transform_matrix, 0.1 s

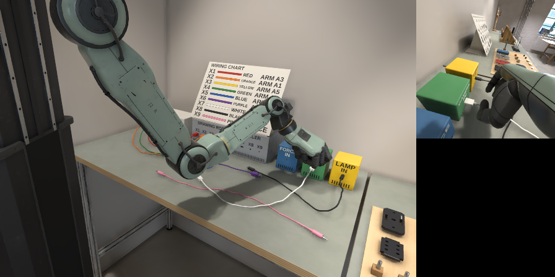R 663 372 92, 27 32 -91, 81 -59 3, 12, tips 22 35 129, 23 78 130, 8 53 89, -14 48 79. Base. Camera 351 -508 493, -7 93 -36, 99 9 4
matrix: 0.527 0.805 0.272 0.663 0.739 -0.592 0.323 0.372 0.421 0.031 -0.907 0.092; gripper: 0.012; thumb: 0.022 0.035 0.129; index: 0.023 0.078 0.130; middle: 0.008 0.053 0.089; ring: -0.014 0.048 0.079
base: 0.000 0.000 0.000

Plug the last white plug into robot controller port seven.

matrix: 0.528 0.806 0.269 0.644 0.740 -0.591 0.321 0.339 0.417 0.029 -0.908 0.118; thumb: 0.022 0.034 0.128; index: 0.023 0.079 0.130; middle: 0.008 0.052 0.089
base: 0.000 0.000 0.001
